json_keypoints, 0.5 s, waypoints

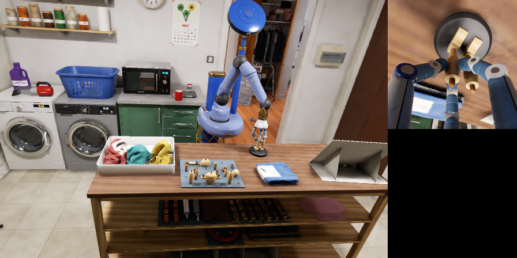R 385 202 109, 9 -2 -100, 12 99 -1, 18, tips 0 -16 145, 14 9 146, -15 8 146. Base. Camera 1718 -512 860, -88 17 -44, 15 99 7
{"arm": {"points": [374.6, 204.0, 228.5, 383.0, 183.4, 109.1, 387.4, 220.8, 108.9], "thumb": [0.0, -16.1, 145.5], "index": [14.4, 8.8, 146.0], "middle": [-15.3, 8.3, 146.1]}, "base": [0.0, 0.0, 0.000]}

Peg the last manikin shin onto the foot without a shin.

{"arm": {"points": [374.7, 204.2, 222.2, 384.0, 190.4, 102.8, 386.8, 214.1, 102.7], "thumb": [0.0, -15.6, 145.0], "index": [13.9, 8.3, 145.5], "middle": [-14.9, 7.8, 145.6]}, "base": [0.2, 0.0, 0.000]}
